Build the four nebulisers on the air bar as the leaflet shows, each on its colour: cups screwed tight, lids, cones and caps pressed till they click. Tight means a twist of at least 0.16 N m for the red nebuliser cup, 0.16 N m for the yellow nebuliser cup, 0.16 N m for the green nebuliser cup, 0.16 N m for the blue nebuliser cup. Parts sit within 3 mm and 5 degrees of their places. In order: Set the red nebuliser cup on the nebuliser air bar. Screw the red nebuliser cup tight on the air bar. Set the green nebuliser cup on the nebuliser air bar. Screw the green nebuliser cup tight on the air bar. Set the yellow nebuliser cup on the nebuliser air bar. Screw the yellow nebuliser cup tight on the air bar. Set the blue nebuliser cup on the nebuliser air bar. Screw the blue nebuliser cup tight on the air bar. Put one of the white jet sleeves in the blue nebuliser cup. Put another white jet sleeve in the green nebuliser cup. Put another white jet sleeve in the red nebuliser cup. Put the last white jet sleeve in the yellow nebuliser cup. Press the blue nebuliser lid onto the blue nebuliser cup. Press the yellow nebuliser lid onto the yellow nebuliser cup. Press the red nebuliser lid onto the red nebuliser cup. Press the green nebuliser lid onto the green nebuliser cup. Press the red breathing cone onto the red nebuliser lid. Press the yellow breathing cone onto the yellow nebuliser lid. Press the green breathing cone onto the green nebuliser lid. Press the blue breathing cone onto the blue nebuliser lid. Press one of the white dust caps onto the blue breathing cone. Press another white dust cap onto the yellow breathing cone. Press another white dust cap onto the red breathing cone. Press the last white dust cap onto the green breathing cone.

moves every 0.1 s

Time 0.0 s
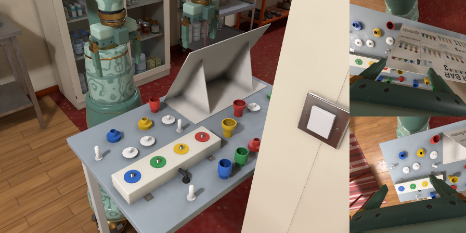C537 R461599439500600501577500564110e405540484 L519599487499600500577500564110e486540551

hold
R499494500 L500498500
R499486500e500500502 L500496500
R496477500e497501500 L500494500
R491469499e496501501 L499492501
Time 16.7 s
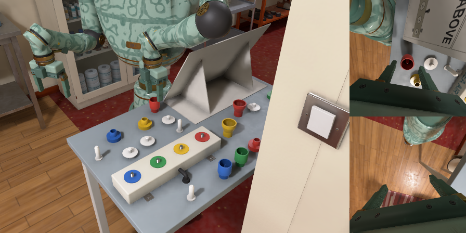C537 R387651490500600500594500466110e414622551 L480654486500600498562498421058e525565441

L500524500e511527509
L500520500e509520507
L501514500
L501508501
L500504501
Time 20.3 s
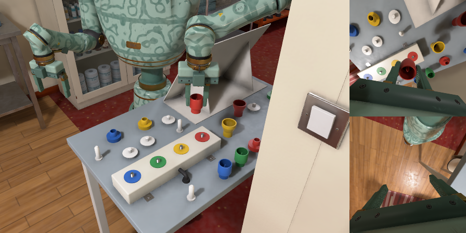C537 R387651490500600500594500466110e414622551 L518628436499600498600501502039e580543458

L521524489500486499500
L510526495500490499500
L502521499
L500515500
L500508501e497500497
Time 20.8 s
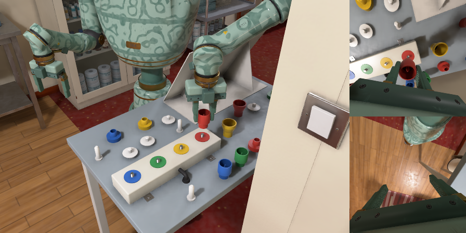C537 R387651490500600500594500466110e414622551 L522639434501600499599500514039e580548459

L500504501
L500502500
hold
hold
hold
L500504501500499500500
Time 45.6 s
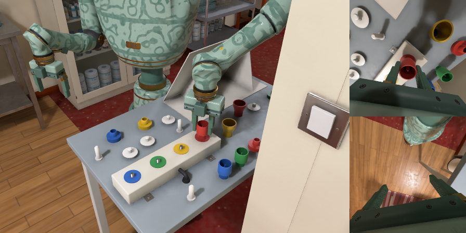C537 R387651490500600500594500466110e414622551 L521650434500600499587499451039e577553456

L501500500500552500500
L502500500500552500500
L502500500499552500500e499497499
L502500500499552500500
L502500499499552500500
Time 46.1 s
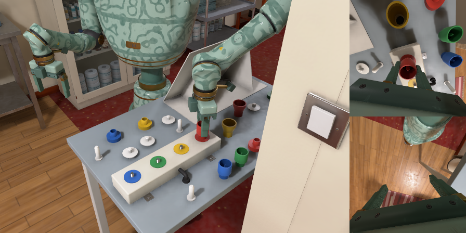C537 R387651490500600500594500466110e414622551 L521651434500600499509499400039e576553456

L502500499499552500500
L501500499499551499500
L501500499499538499500
L501500499499524500500
L500500500499513500500
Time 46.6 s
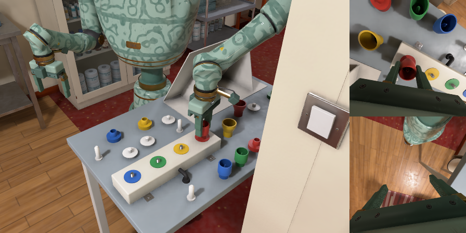C537 R387651490500600500594500466110e414622551 L522651434500600499439500421040e577553456

L500500500
hold
hold
L500500500500501500519
hold
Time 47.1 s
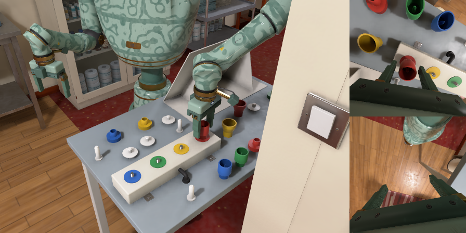C537 R387651490500600500594500466110e414622552 L522651434501600499437500423059e577553456

hold
hold
L500495501500498500500
L500488501500495500500
L501479499500491500500
L503471498500486500500
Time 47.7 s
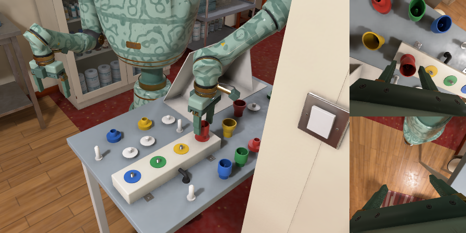C537 R387651490500600500594500466110e414622552 L522646434501600499442500418059e579551457

L512473492500483500500
L526483484500482500500
L535493478500482500500e514495514
L538499475500482500500e512495512
L537502476500483500500
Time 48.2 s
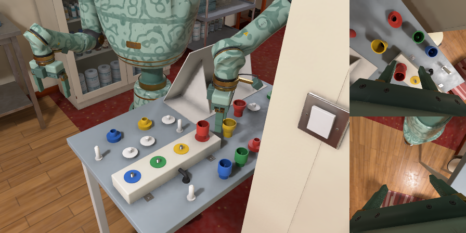C537 R387651490500600500594500466110e414622552 L536638425500600499472499404059e586547464

L535502477500483500500
L530504480499485500500
L523508485499488500500
L515510491500492500500
L506511496
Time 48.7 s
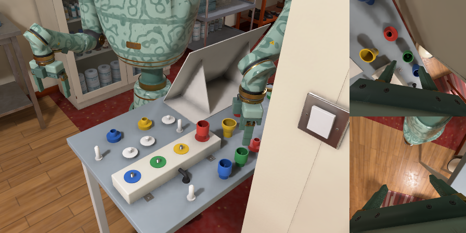C537 R387651490500600500594500466110e414622551 L550641416500600499497499400059e588548466

L502509499
L500505500
L500503501
hold
hold
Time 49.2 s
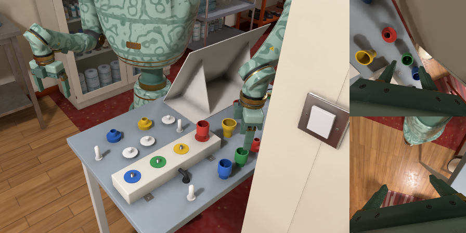C537 R387651490500600500594500466110e414622551 L551644416500600499497499400059e587549465

hold
hold
hold
L499499500
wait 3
L499506501
L499514501500500499500
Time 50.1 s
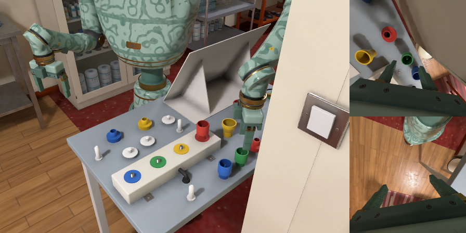C537 R387651490500600500594500466110e414622551 L550645416500600499497499400059e586549465

L499519501
L499522501
L500524500
L500524500
L501519501
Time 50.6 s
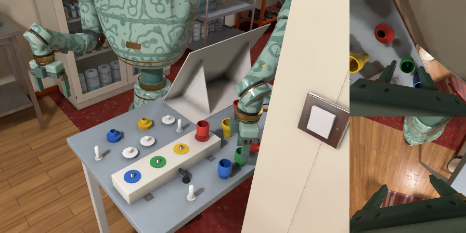C537 R387651490500600500594500466110e414622551 L550658416501600500497500400059e581554461

L500513501
L500508500e495501496
L500504500
hold
hold
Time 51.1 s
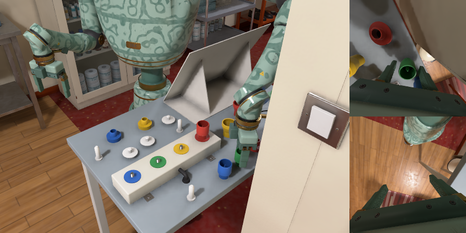C537 R387651490500600500594500466110e414622551 L550662416501600499497499400059e579556459

L500500500500500500470
hold
hold
hold
L500498501
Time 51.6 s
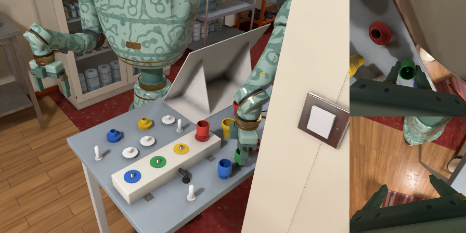C537 R387651490500600500594500466110e414622551 L550662416500600499497499400038e579556459

L500493501
L500488500
L500481500
L499479501
L500486500
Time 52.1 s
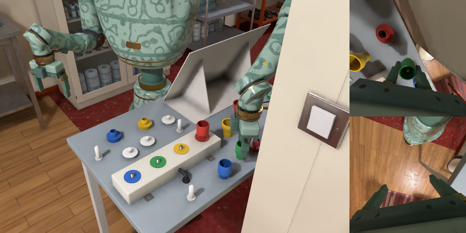C537 R387651490500600500594500466110e414622551 L550654416501600499497499400038e583553461

L500495500
hold
hold
L496492500500497500500
L489484499500493500500
L476481497500489500500
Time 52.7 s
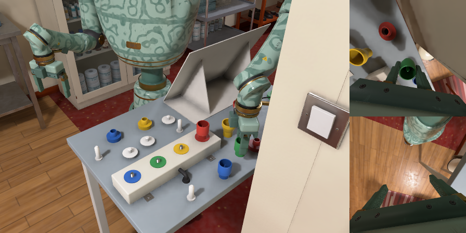C537 R387651490500600500594500466110e414622551 L548650416501600499502499400038e583551462

L464483495501486500500
L455485493501485500500
L450487493500485500500e471493476
L446487493500485500500
L448488493500485500500
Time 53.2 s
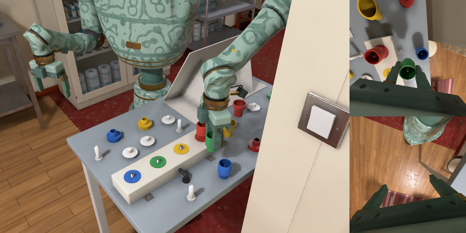C537 R387651490500600500594500466110e414622551 L524642412501600499529499404038e571548451

L447489492500485501500
L447489492500485501500
L450489493500485500500
L453490493499485500500
L460495494499488500500
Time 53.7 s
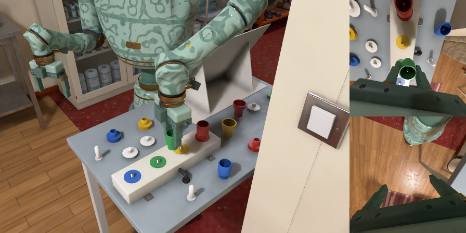C537 R387651490500600500594500466110e414622551 L496637408501600499555499417038e550546441

L469500496500492500500e470500493
L483506498500496501500e481502496
L494509499e491505498
L500509500e499507500
L501505500
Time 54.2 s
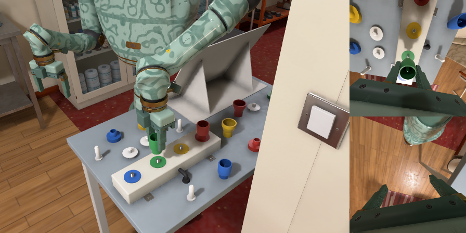C537 R387651490500600500594500466110e414622551 L487640406500600499562499421038e541548439

L500502500
hold
L500500501
hold
hold
hold
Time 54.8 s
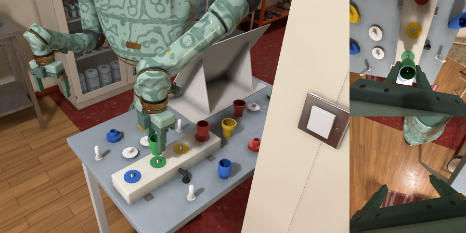C537 R387651490500600500594500466110e414622551 L487641406500600499562499421038e541549439

L501506501500499499500
L502512501
L502514500
L501513500
L500511501
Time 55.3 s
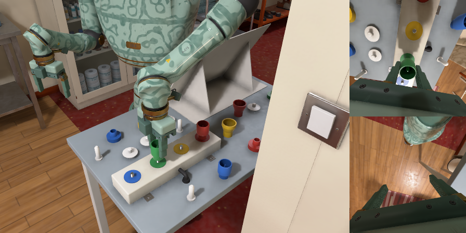C537 R387651490500600500594500466110e414622551 L488646406501600499562499422038e540552439

L500508501
L500505500
L500503500
L501502500
L501502500
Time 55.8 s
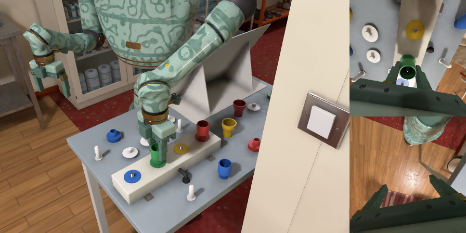C537 R387651490500600500594500466110e414622551 L487649407501600499562499422038e539554439

hold
hold
L501502500500513500500
L500502500500528500500
L500502500500540500500e501504501
L500502500500548500500
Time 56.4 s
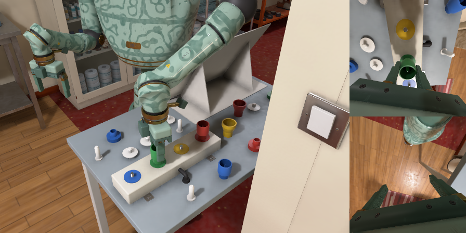C537 R387651490500600500594500466110e414622551 L487649407501600499530499405038e539555440

L500502500500551500500
L500502500500551500500
L500502500500551500500
L500502500500551500500e501504501
L500502500500551500500
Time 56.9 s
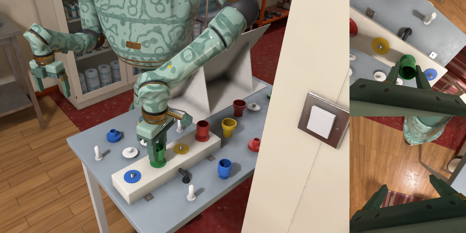C537 R387651490500600500594500466110e414622551 L487649407501600499440500420038e541559441

L500502501500552499500
L500502501500552499500
L500502501500552500500
L501502501500552500500e502504501
L501502501500551499500
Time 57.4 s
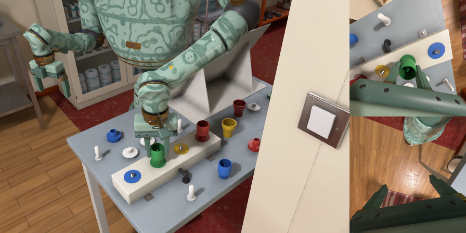C537 R387651490500600500594500466110e414622551 L487649407500600499400501504038e543561441

L501502501500552499500
L501502501500552499500
L501502501500551499500
L501502501500549499500e500502501
L501502501500537499500
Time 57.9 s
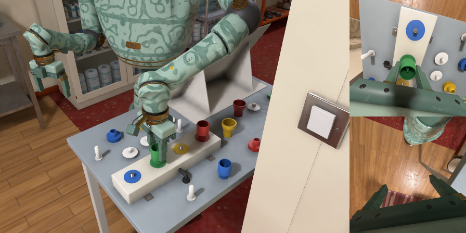C537 R387651490500600500594500466110e414622551 L487649407500600499444501583038e543563442

L501502501500522499515
L501502501500511499511
hold
L500499500
L500499500500497500500
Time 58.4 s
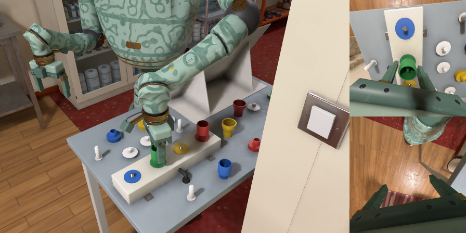C537 R387651490500600500594500466110e414622551 L488650407501600499463501593049e543564442

L500499500500485500500
L500499500499472500500
L500499500499459500500
L500499500500450500500e498494498
L500499500500447500500
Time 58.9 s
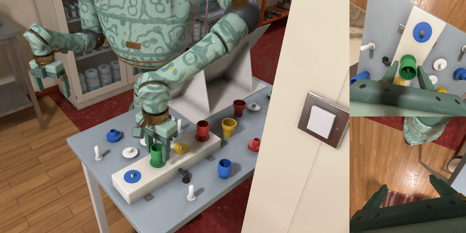C537 R387651490500600500594500466110e414622551 L488650407501600499417501556049e543563442

L500499500500446500500
L500499501500446501500
L500499501500445500500e497493498
L500499501500445500500
L500499500499446500500
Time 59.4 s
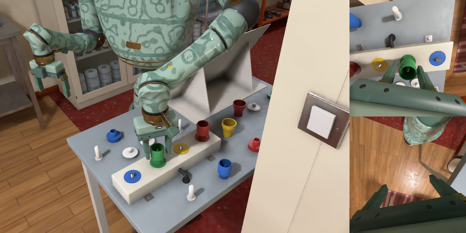C537 R387651490500600500594500466110e414622551 L487649407501600499409500457049e542560441

L500500500500446500500
L500500500500446500500e496494498
L500499500500446500500
L500499501500445500500
L500499501500445500500e495493498
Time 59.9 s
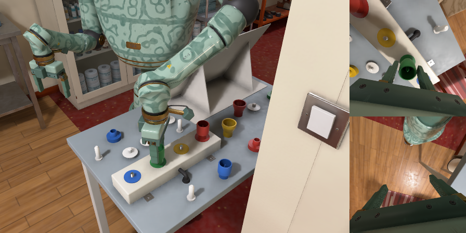C537 R387651490500600500594500466110e414622551 L487649407501600499489499401049e541557440

L500500501500445500500
L500500500500446500500
L500500500500445500500
L500499500500445500500e496492499
L500499501500446500500
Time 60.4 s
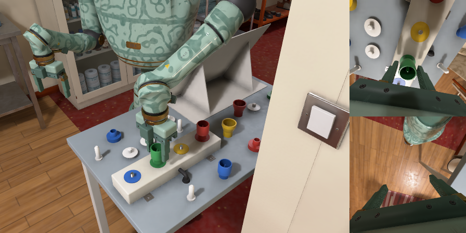C537 R387651490500600500594500466110e414622551 L487649407501600499580499440049e538554439

L500499500500446500500e500499500
L500500501500445500500
L501500500500446500500e502500501
L500499500499446501500
L500500501499446500500
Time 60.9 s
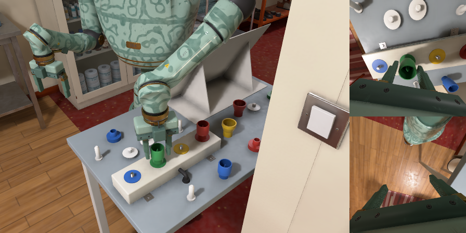C537 R387651490500600500594500466110e414622551 L488649406501600499593499537049e538553439

L500500501500446500500e501502500
L500499500500446500500
L501500500500447500500
L500499500500460500500
L499499500499474500500
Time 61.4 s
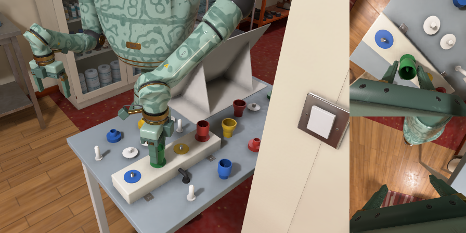C537 R387651490500600500594500466110e414622551 L488649407501600500525500597049e537552439

L500499501499487500500
L500500501
hold
L500500500500500500479
hold
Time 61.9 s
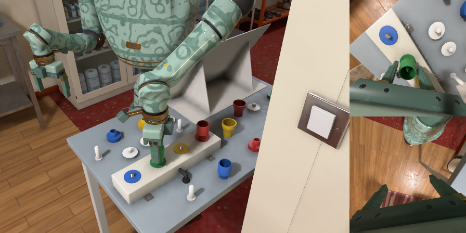C537 R387651490500600500594500466110e414622551 L487649407501600499513501599039e537551439

hold
hold
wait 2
L500500501500515500500
L500500500500531500500
L500500500501543500500
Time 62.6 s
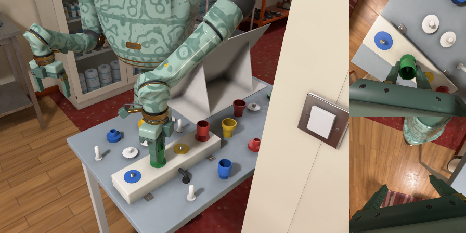C537 R387651490500600500594500466110e414622551 L487649406501600499543501590039e537552439

L500500501501550500500
L500500501501553500500
L500500501501554500500e504505502
L501500501500555500500
L501500501500555499500
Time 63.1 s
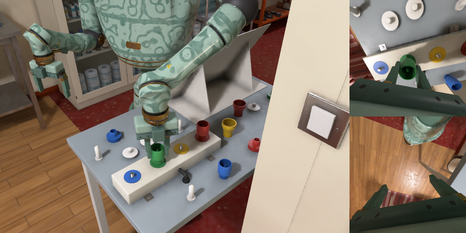C537 R387651490500600500594500466110e414622551 L487649406500600499599500511039e540556440

L501500501501554499500
L501500501500555499500e501504501
L501500501500555499500
L501500500500554499500
L501500500500555499500
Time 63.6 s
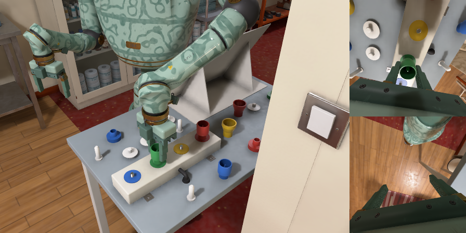C537 R387651490500600500594500466110e414622551 L487649407500600499561499420039e542560441

L501500500500555499500
L501500500500555499500e501503501
L501500500500555499500
L501500500499555499500
L502500500499555500500
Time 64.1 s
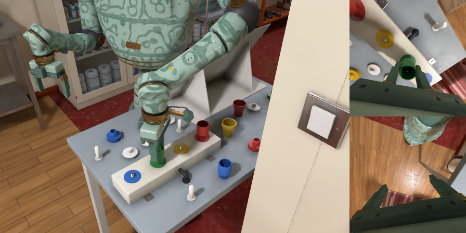C537 R387651490500600500594500466110e414622551 L487650407501600499462500407039e543563442

L501500500500555499500e501502501
L501500500500555499500
L501500500500555500500
L501500500500555500500
L501500499500555500500e500502501
